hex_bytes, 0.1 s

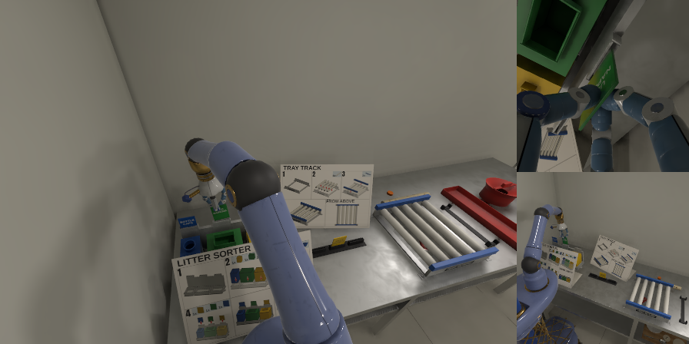R -152 590 552, 11 99 2, -25 1 97, 0, tips 0 -10 144, 2 3 144, -8 3 143. Base. Camera 828, 0 61 79, 100 0 0

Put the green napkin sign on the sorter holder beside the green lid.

805804820800800800E15800800800800800800800800800800800800
